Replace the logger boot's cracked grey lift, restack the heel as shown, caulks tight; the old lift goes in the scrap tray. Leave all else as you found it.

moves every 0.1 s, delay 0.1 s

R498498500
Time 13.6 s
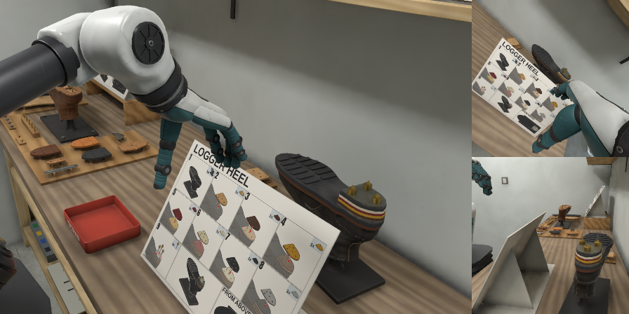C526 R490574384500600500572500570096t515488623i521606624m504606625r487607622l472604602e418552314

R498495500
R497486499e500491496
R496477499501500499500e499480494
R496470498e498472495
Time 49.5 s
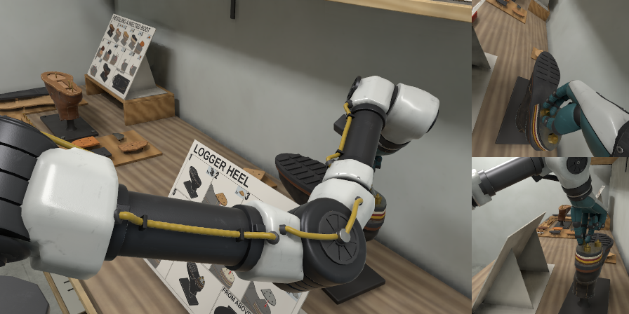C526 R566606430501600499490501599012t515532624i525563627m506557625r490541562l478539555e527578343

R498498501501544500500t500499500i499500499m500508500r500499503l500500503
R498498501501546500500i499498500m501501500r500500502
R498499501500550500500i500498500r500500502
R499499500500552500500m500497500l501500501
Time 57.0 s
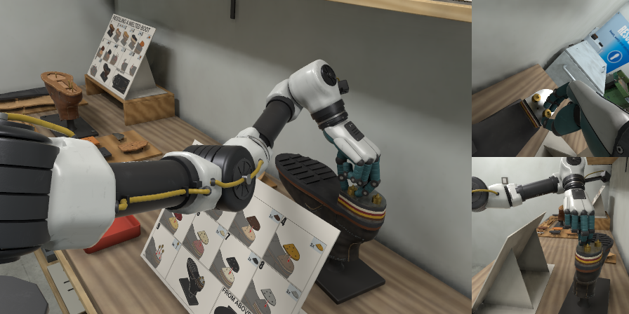C526 R566606431500600500582500442014t515532625i524561626m507561626r490540566l479539560e497577382

R499498498500496500500t501508497i499497498m499498498r500500499l500501499
R498498498500492500500t501513496i499496498m499496498r500500497l501500497
R499498498500481500500t501514495i499495498m499495498
R499498498501468500500m500495498r500500497l501500497
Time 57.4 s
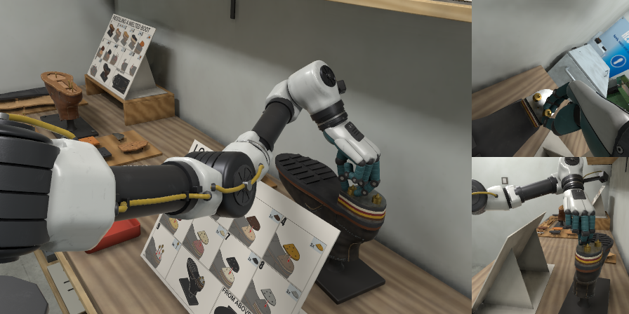C526 R566606431500600500585500448011t515533624i524559625m506560625r490540565l479539558e498579381

R499498497501456500500i499494498r500500497l501500497
R500498497500448500500t500512496
R500497498500444500500r500500497l500500498
R500497498500441500500i499495499r500500497l500500498
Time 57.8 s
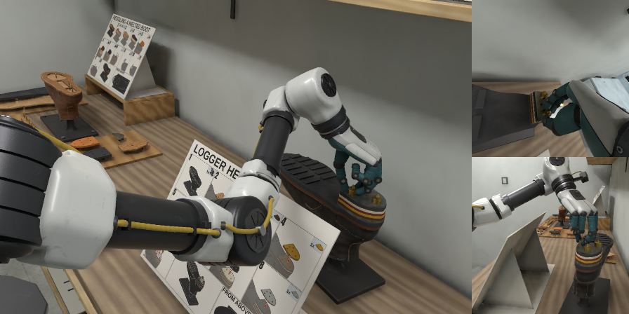C526 R565607431500600500600500501010t516534624i524558625m506559624r490540561l480539555e505592366

R500497498500440500500
R499498499501441500500t498513496m500497499r500501498l500501498
R499498499501445500500
R499497499501450501500
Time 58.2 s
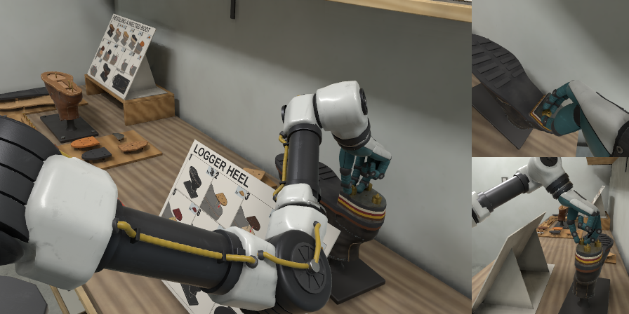C526 R566607430500600499568501574010t517533624i524558625m506559624r491540558l479539553e521589343

R499497499501454501500r499501499l500501499
R499498499501455501500
R500498499500455500500
R500498500500458500500t498511497i498494498m500495498r500502499l500501500
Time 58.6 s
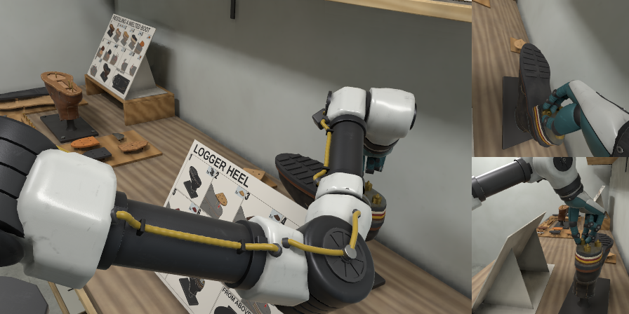C526 R566606430500600499507501600010t516534624i524559625m506560625r490541557l479541551e527579340

R499498500501463500500
R498498500501470500500
R498498499500483500500
hold
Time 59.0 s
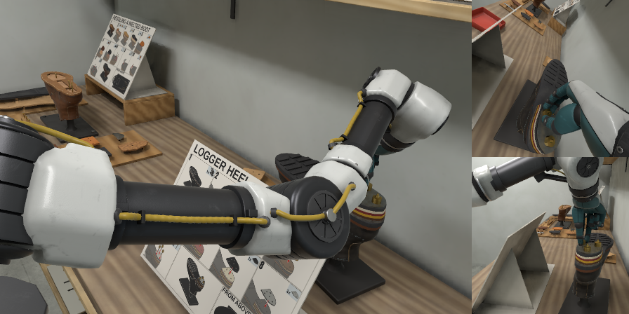C526 R566606430500600500457500590010t516534624i524559626m506560625r490543556l478542551e523573356

hold
R499498499500513500500t498510497i499495498m500496499
R499498499500526500500t499504499i500498499m500498499
R499498499500536499500t500499500i500501500m500501500
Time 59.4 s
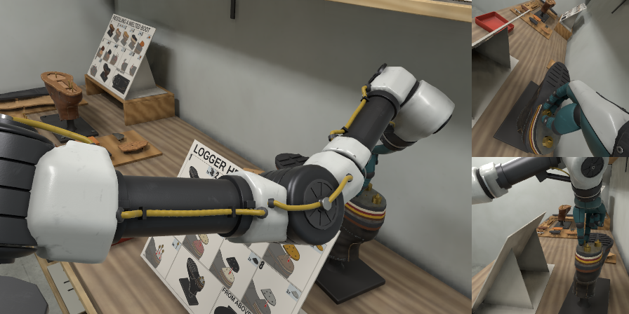C526 R566606430500600499457501590010t516534624i524559625m506559625r490543556l478542551e523573356

R499498499501541500500t501497500i500503500m500503500
R499498499501543500500t500496500i499504500m500504500
R498498500501543500500
R497498501500545500500t500498500i500502500m500501500
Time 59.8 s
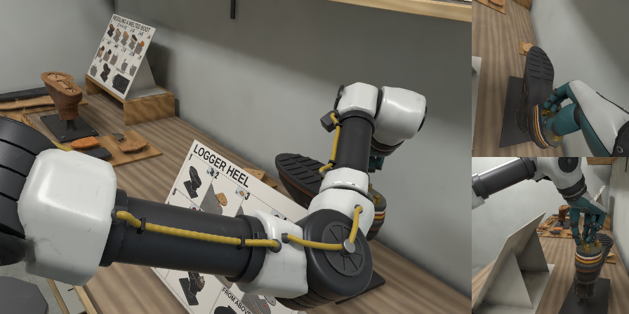C526 R566606430500600499510501600016t516531624i524562625m506563625r490543556l478542551e527579339

R497498500500548500500i500502500
R498498500500551500500t500499500i500501500r500499502l500498504
R498498500500553499500m500501500r500498506l500499503
R498499501500553500500r500499504l501497504
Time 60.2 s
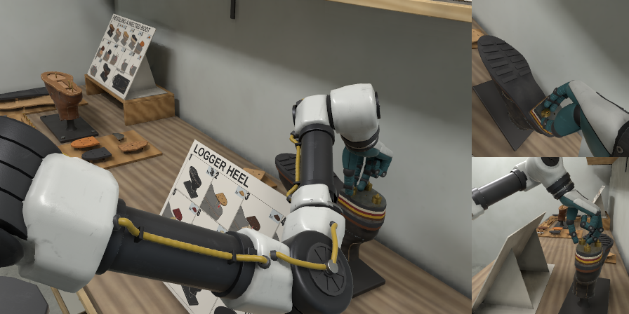C526 R566606430499600500569500572020t515529624i523565625m506564625r490543556l478541552e521588343

R498500500499553500500l501499504
R497499499499553500500r500498503l501499504
R497499499498551500500r500498504
R497499499499550500500
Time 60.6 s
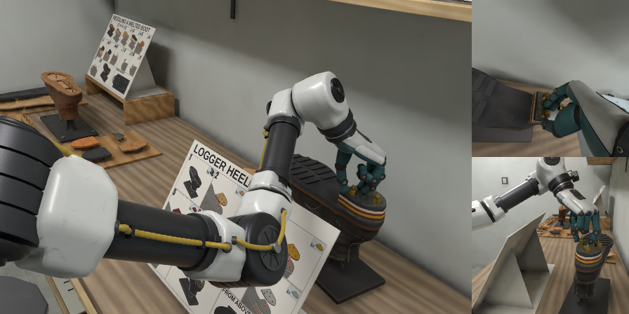C526 R566606430500600501600500506021t515529624i523565625m506565625r490541561l479539557e506592364

R497498499499544500500r500500502l500500501
R497498499499535500500
R497498499499521500500r500501501
Rr500501501
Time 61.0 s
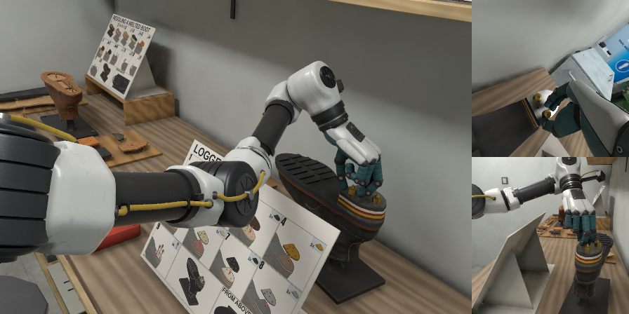C526 R566606431500600501585500447021t515529624i523565625m506565625r490539565l479539559e498580380

R498498498
hold
hold
R498498499500499500500t500505500i500495500m500495500
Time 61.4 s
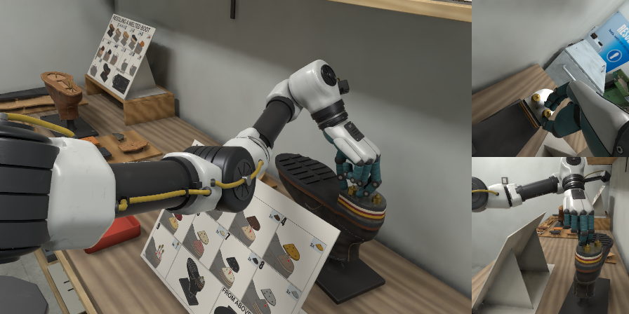C526 R566606430500600500581500441021t515529624i523565625m506565625r490540566l479539559e497577382

R498498499500498500500
R499498499500497500500t500505500i500495500
R499498498500497500500t500501500i500499500m500501500
R499498498500496500500t500506498i500498499m500499499
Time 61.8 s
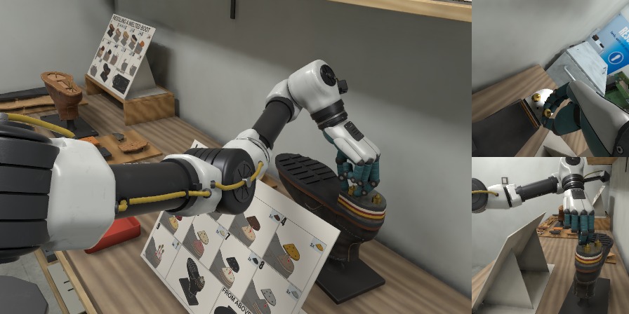C526 R566606431500600500582500443013t515532625i523560626m506560625r490540566l479539559e497578382

R499499498500492500500t501511496i499496498m500496498r500500497l501501498
R499499498500481500500t501513496i499494498m500495498
R499498498500468500500r500500497l501500497
R500498498500456500500r500500497l500500498
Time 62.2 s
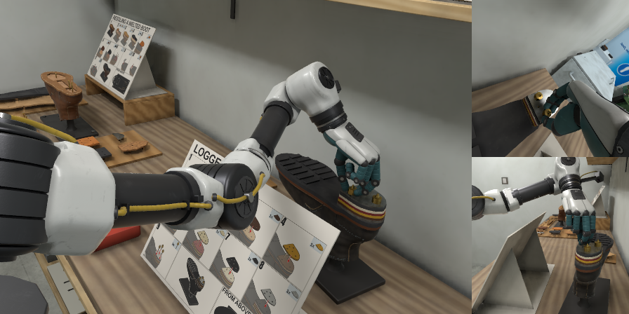C526 R565607431500600500592500460011t516534624i523560625m506559624r490540563l479540557e499582378

R500498498500448500500l500500498
R500498498501443500500t500512496r500500497l500500498
R500498498501441500500r500500497l500501498
R500498498500440500500
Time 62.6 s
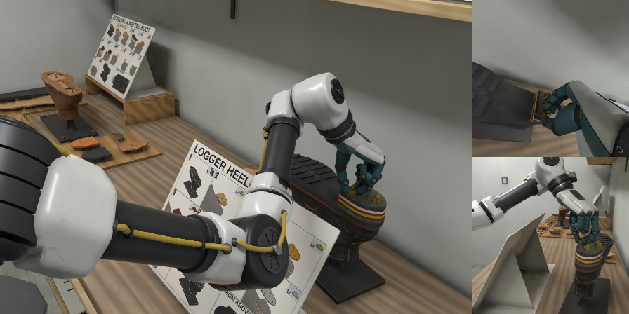C526 R566606430500600500595500531010t516533624i523559625m506559624r490540560l479539555e508593360

R499498499500441500500t499512496r500501497l500501498
R499497499500446501500
R499497499501451501500
R499498499501454501500t498511497r499501499l500501499
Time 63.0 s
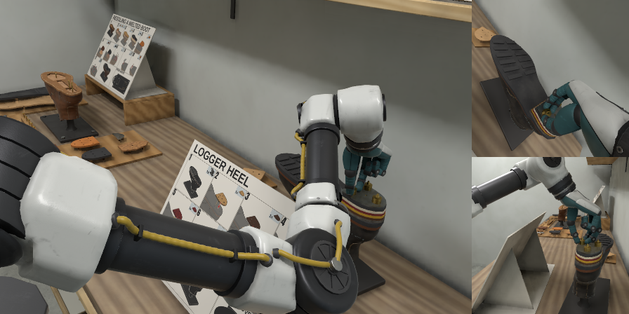C526 R566606430500600499545501589010t517534624i524560625m506559624r491541557l479541552e524585340

R499498499501456500500
R500498499501457500500
R500498499501459500500t499510497i499493498m499495499r500502499l500500499
R500498499500462500500
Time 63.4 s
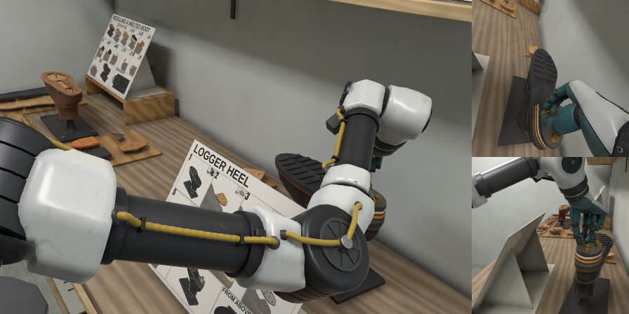C526 R566606430500600499486501599010t516535624i524560625m506560624r490542556l478542552e527578342

R499498499500469500500
R498498499500481500500
hold
R498498498500499500500
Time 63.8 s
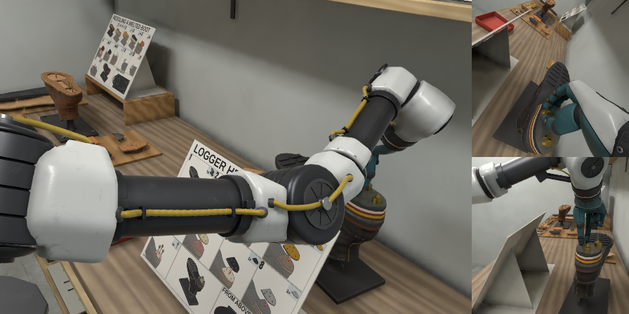C526 R566606430500600500452500588010t516535624i524560625m506559625r490543556l478541551e523572358

hold
Rt498509497i499494498m500496498
R499498499500509500500t499504499i499497499m500498499
R499498499500522500500t500499500i500501500m500501500
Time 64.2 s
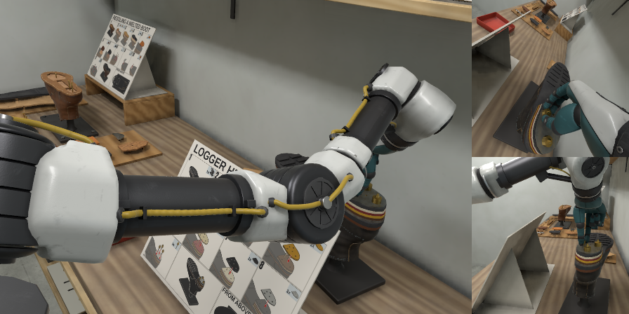C526 R566606430500600500452500588010t516534624i524560625m505559625r490543556l478541551e522572358

R499498498500533500500t500498500i500503500m500503500
R499498498500540500500t500496500i500504500m500504500
R498498499500542500500
R497498500501543500500t500498500
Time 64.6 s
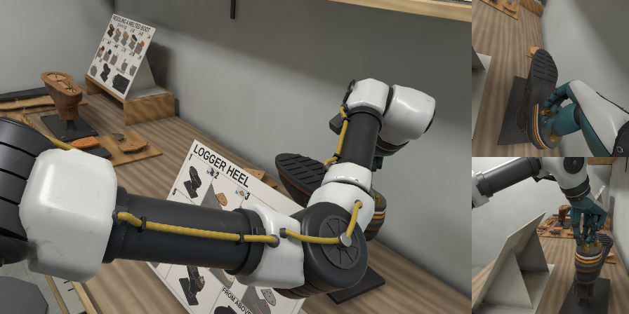C526 R566606430500600499498501600017t516531624i524564626m506562625r490543556l478541551e526578343

R497498500501544500500m500501500
R497498500500547500500m500501500r500498504l501499504
R498498500500550500500t500499500r500499503l500499503
R498499501500552500500m501501500r500498507l501498506
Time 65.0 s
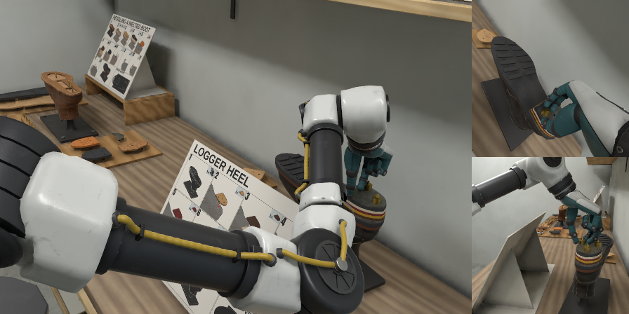C526 R566606430500600500558500582019t516530624i524564625m506564625r490542558l478541553e525584338

R498499500500553500500t499499500r500499504
R498499500499552500500r500500504l500500503
R498499500499553500500r500500502l500500502
R497499500498552500500r500500502l500500502
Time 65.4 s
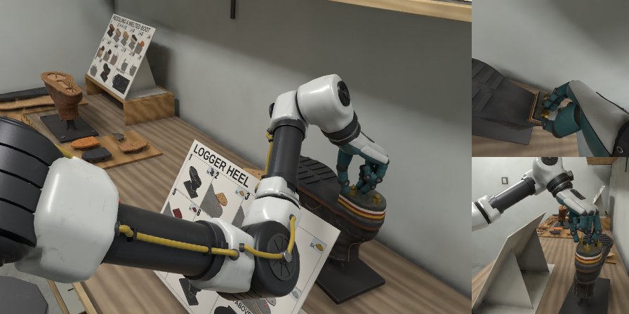C526 R566606430500600501598500521020t515529624i524564625m506564625r490541563l478540557e511593356

R496499500498551500500
R497498499499546500500r500499501
R497498499499539500500r500499501
R497498499499525500500
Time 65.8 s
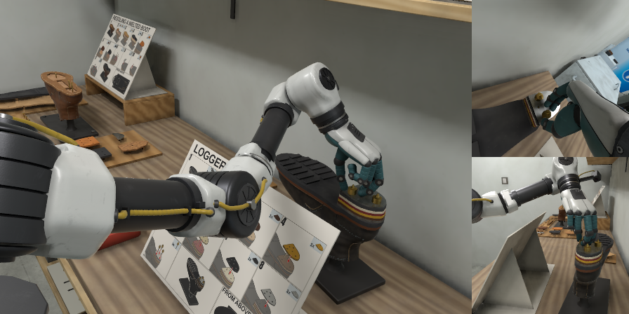C526 R566606431500600501589500455021t515529624i524564625m507564625r490541565l478539559e500584376

R497497499499511500500r500500501
hold
hold
hold
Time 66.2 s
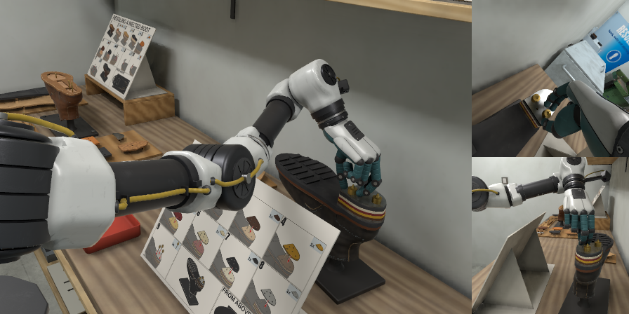C526 R566606431500600500581500441021t515529624i524564625m507564625r490540566l478539559e497576383

R498499499501499500500t500505500i500495500m500496500
R499499499501498500500
R499498498500497500500i500494500m500496500
R499498498500497500500t500499500i500496500m500496500
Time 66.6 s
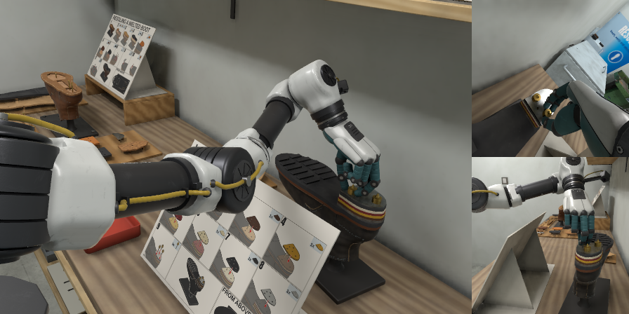C526 R566606431500600500582500443014t515532624i524560626m506561625r490540566l478539559e497577382

R499498498500496500500t501503499i499498499m500499500
R498498498500492500500t501509498i499497499m500498499r500500498l501500499
R498498498500481500500t501514496i499496498m499497498r500500497l501500497
R498498498500468500500i499495498
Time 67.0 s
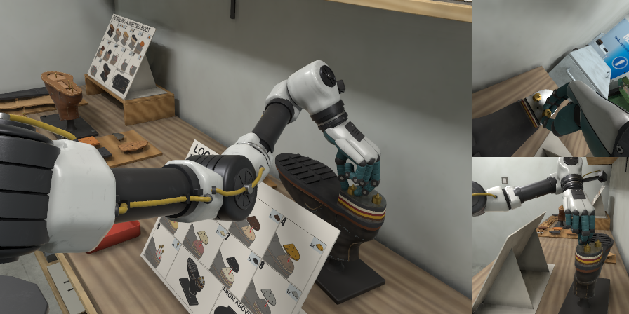C526 R566606431500600500587500450011t515533624i524559625m507560625r490540565l479539559e498580380

R499498498500456500500t500513496i499493498m500495498r500500497
R500498497500448500500r500500497l500500498
R500498498501444500500l501500498
R500498498500441500500r500500497l501501498
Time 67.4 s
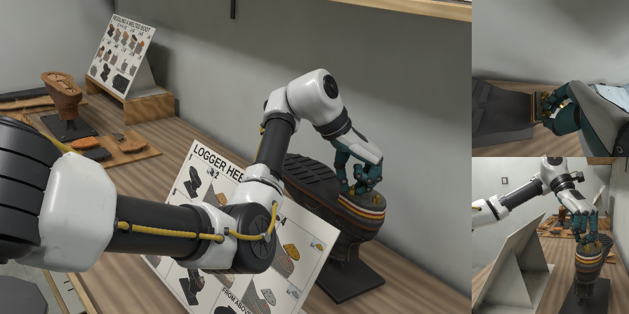C526 R566606430500600500599500511010t516533624i524558625m506559624r490540561l479539555e505592366

R499498498500440500500l500501498
R499498499500442501500
R499498499501446501500t499512496r500501497l500500498
R499498498501451501500
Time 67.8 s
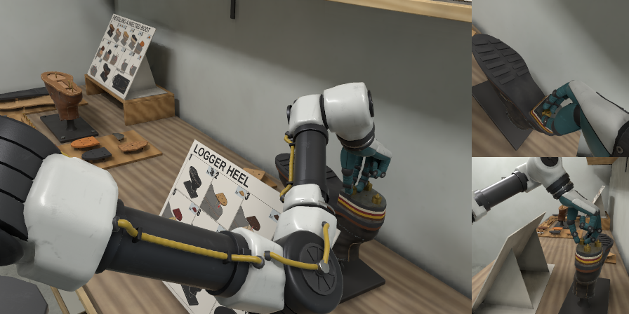C526 R566606430500600499560501580010t516534624i524559626m507559624r490540559l479540553e521588343

R499498498501454501500
R499498499500456501500r499501499l500501499
R500498499500457500500
R500498499501459500500
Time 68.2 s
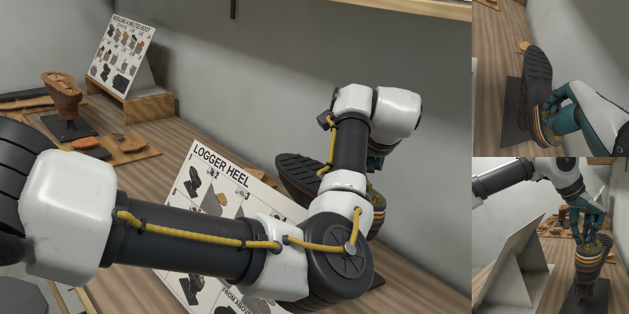C526 R566606430500600499500501600010t515534624i524559626m507560625r490541557l479541551e527579340

R500498499501463500500t499511497i498492497r500502499l500501499
R499498499500470501500
R498498499500482500500
R498498499500493500500
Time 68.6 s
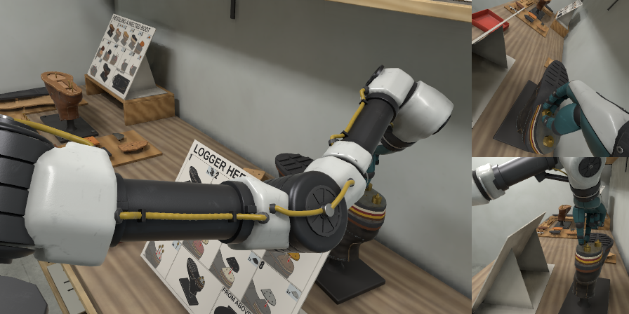C526 R566606430500600500454500589010t515534624i524559625m507559625r490543556l478542551e523573356

R498498498
hold
hold
R499498498500513500500t500510497i499494498m499496499
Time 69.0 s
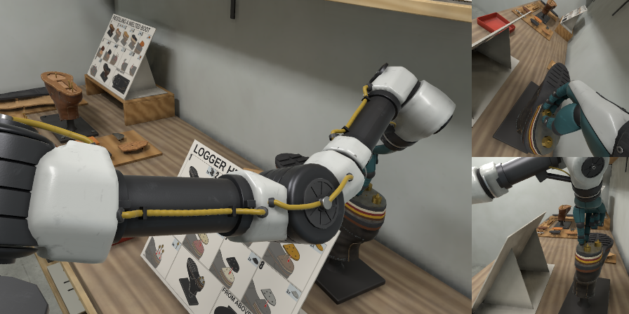C526 R566606430500600500451500587010t515534624i524559625m507559625r490543556l478542550e522572358

R499498498500526500500t500505498i499497499m500498499
R499498497500537500500t500499500i500501500m500501500
R500498498500541500500t500497500i500503500m500502500
R499498499500544500500t500495500i500504500m500504500
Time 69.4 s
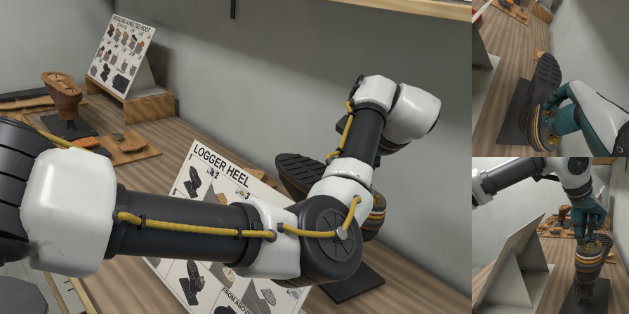C526 R566606430500600499487501599012t514533624i524560626m507561625r490543556l478542550e526577346

R498498500501544500500t500496500
R498498500501545500500m500501500
R498498500500547500500i500502500
R498499500500551500500m500501500r500499502l500499501
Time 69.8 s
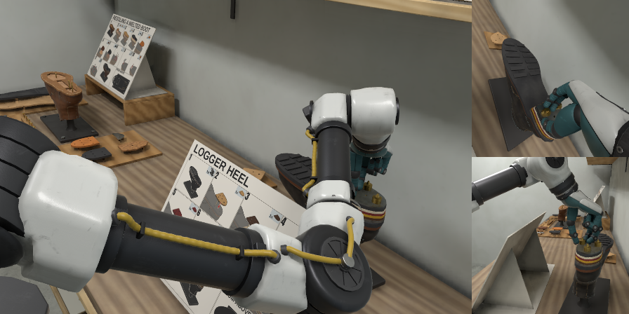C526 R566606430499600500547500588019t514529624i524563626m506564625r490543556l478542550e526582337

R498499500500552500500i499501500m500501500r500498506l501498505
R498499500499553500500t501500500r500498504l501497505
R498499500499552500500r500498506l501498506
R497499500499552500500r500499505
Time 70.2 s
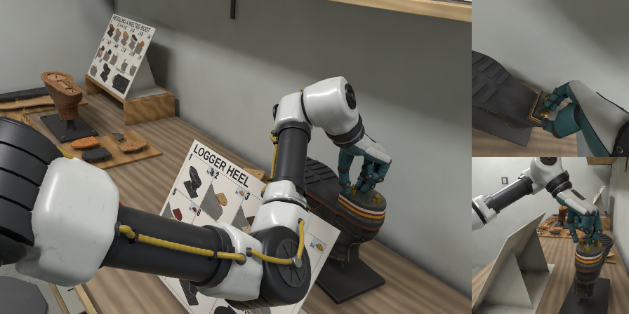C526 R566606430499600501594501533020t515529624i524565626m506564625r490541560l479539555e514593352

R498499500499551500500r500499505l500500503
R497498500498550500500r500500502
R497498500498544500500r500500501l500500501
R497498500499536500500
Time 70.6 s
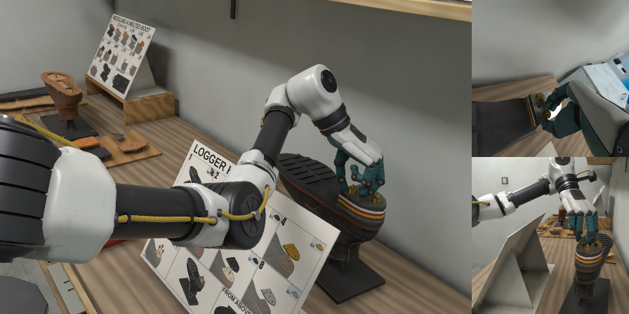C526 R566606430500600501593501464021t515529624i523565626m506564625r490540565l479539559e501587373

R497498499499521500500
hold
Rl500500501
R498498498500500500500
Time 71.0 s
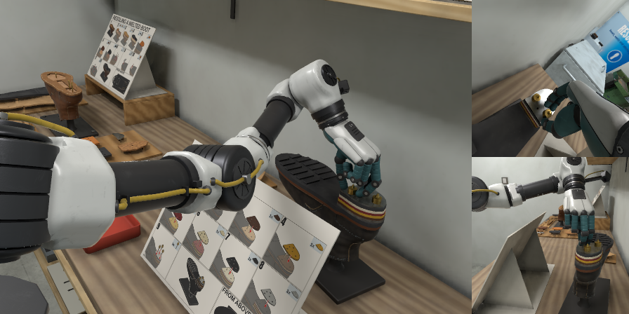C526 R566606431500600500581500441021t515529624i523565626m506564625r490540566l479539559e497576382

hold
hold
R499498499500499500500t500504500i500494500m500496500
R499498498500498500500
R499498498500498500500t500504500i500494499m500496500
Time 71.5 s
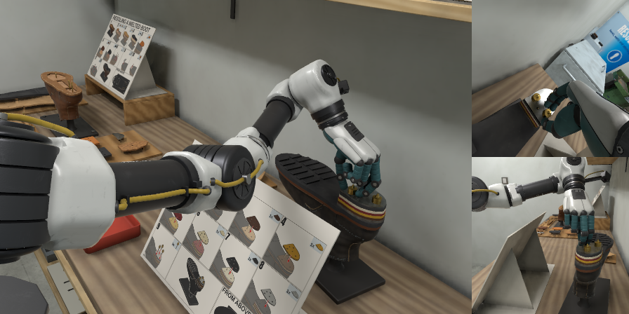C526 R566606431500600500581500442019t515529624i523564626m506564625r490540566l478539560e497577382

R499498498501497500500t500499500m500495500
R499498498501495500500t500503499m500499499l501500499
R498498498500492500500t501508498i499496499m500498499r500500497l501501498
R498498499500481499500t501510497l501500497
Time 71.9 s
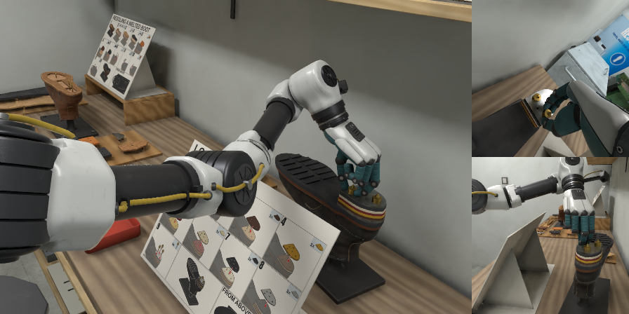C526 R566606430499600501584501446013t515530624i524559625m506559625r490540566l479539560e498579381

R499498499500469499500t500509498r500500497l501500497
R499498498500456500500i499495499m500498499r500500497l501500497
R500498498500449500500t500510497i499494498m500497498r500500497
R500498498500443500500t500511497i499493498m500496498r500500497l500500498
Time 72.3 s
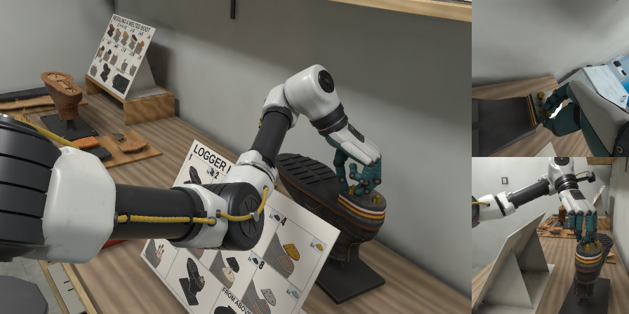C526 R566606431500600500598500482011t516533624i523559625m506559625r490540562l479539556e502589371

R500498498500442500500r500500497l500500498
R499498498500440500500t499512496l500500498
R499498498501441501500r500501498l500501498
R499498498501446501500
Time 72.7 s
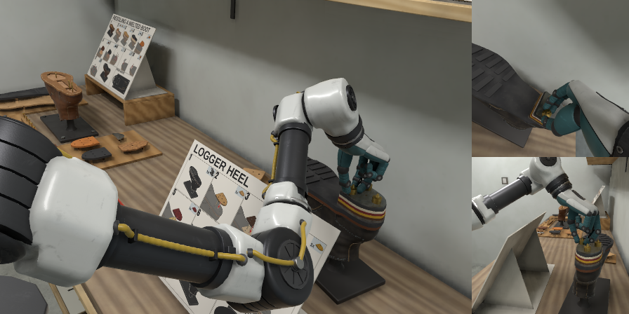C526 R566606430501600499586500550010t516533624i524558626m507558624r490540559l479539554e517591348

R499498498501451501500t500510497m499496499r499501498l500501499
R499497499501454501500t500508498i499494498m499495498r499501499l500501499
R499498499500456501500
R500498499500458501500r500502499l500501499
